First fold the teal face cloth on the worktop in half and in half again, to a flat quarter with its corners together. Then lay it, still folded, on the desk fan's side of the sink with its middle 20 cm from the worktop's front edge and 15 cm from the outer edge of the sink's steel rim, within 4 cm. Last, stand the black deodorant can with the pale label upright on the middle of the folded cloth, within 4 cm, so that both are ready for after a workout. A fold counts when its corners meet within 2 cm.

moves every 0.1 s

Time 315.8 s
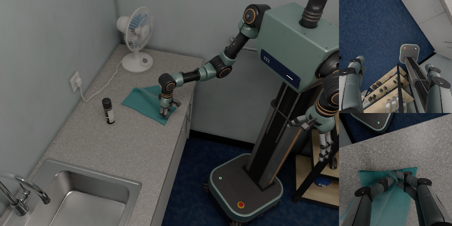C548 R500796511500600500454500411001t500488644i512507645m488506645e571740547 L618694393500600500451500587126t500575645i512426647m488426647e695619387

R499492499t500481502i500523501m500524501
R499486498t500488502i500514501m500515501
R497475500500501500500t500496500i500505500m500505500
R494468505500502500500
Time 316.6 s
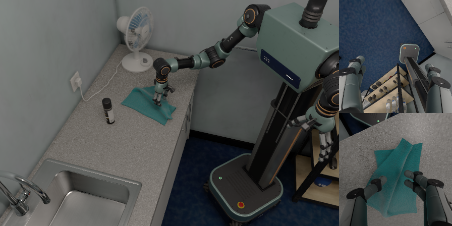C548 R492784528499600499444499417037t500472645i512526646m488527646e564735561 L618694393500600500451500587126t500575645i512426647m488426647e696620387

R484501550500508500500
R484500550499508500500
R485500550499508501500
R485500549500508501500
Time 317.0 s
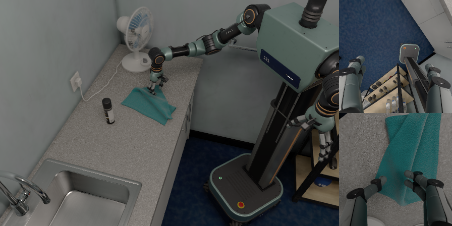C548 R485784550499600499434498425037t500472646i512526646m488527646e560727578 L618694393500600500451500587126t500575645i512426647m488426647e696620387

R485500549500508500500
R485500550500509500500
R485500549500508501500
R486500544500507501500
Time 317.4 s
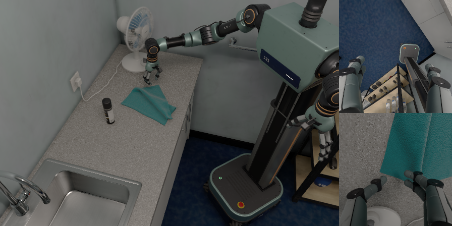C548 R478785571499600499425498434037t500472646i512526646m488527646e557719587 L618694393500600500451500587126t500575645i512426647m488426647e695619387

R489500536500506501500
R493499525500504501500
R497499514
R500499504500501500500
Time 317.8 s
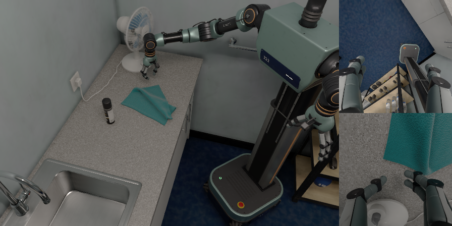C548 R475785581498600498422498438037t500472646i512526646m488527646e554715589 L618694393500600500451500587126t500575645i512426647m488426647e695619387

hold
hold
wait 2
R501499499
hold
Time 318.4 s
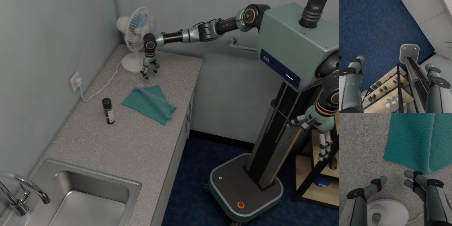C548 R475785580498600498422498438037t500472646i512526646m488527646e554715588 L618694393500600500451500587126t500575645i512426647m488426647e695619387

hold
hold
R505508493
R510518486500501501500
R512524482
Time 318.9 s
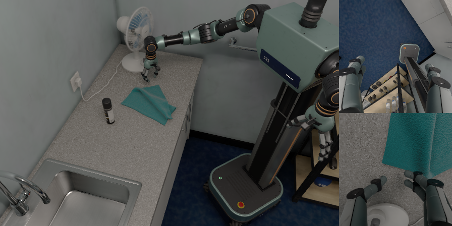C548 R477789577498600498421497438037t500472646i512526646m488527646e556717587 L618694393500600500451500587126t500575645i512426647m488426647e695619387

R512525482500501500500
R509520487500501500500
R505514494
R502511499
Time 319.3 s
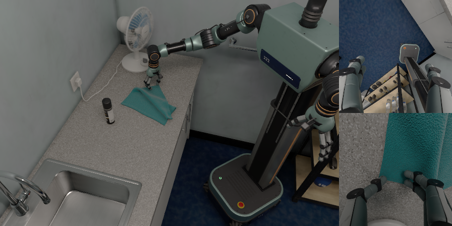C548 R480798572498600499420497439037t500472646i512526646m488527646e558722583 L618694393500600500451500587126t500575645i512426647m488426647e695619387

R501509500
R501505501
hold
hold
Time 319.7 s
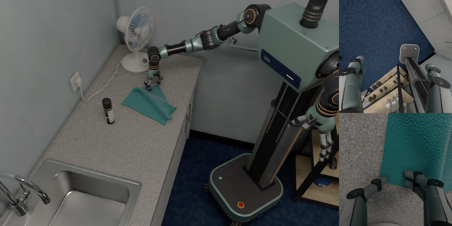C548 R480800572498600499420497439036t500473645i512526646m488526646e558723582 L618694393500600500451500587126t500575645i512426647m488426647e695619387

hold
R500503499t500503500i500497500m500496500
R498503499t500504500i500496500m500495500
R498503498i500496500
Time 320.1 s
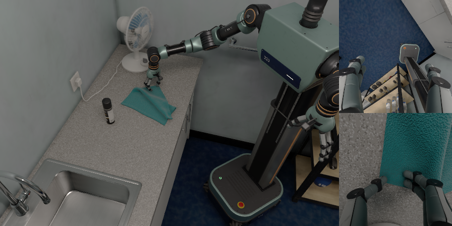C548 R479800571498600499420498439033t500474645i512524646m488524646e557723581 L618694393500600500451500587126t500575645i512426647m488426647e695619387

R498503498t500504500i500496500m500495500
R498503498t500504500i500496500m500496500
R498503498m500496500
R498503498t500504501i500497501m500496501
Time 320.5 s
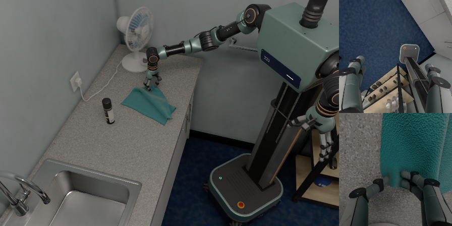C548 R478800570498600499421498439023t500478645i512519646m488518646e556723580 L618694393500600500451500587126t500575645i512426647m488426647e695619387

R498503498i500497501m500496501
R498504498t500504501i500497501m500496501
R498504498t500505500i500496500m500495500
R498504498t500505500i500495500m500495500
